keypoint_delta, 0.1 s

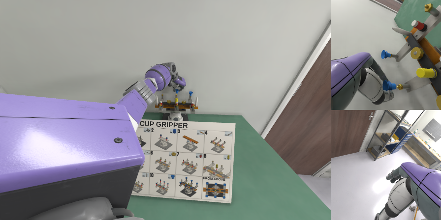R 461 42 -347, 0 100 0, 96 0 29, 96, tips 15 -12 123, 21 106 124, 4 106 125, -13 107 122. L 87 299 764, -17 82 55, -97 -5 -22, 11, tips 15 -28 124, 15 -63 125, 7 -45 62, -11 -43 56. Base. Head 63 32. Camera 517, 0 52 85, 100 0 0

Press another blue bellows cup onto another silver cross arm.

Rt500500500 L500500500510500502489499497t502481495i503518494m500500500r500500500 E499500
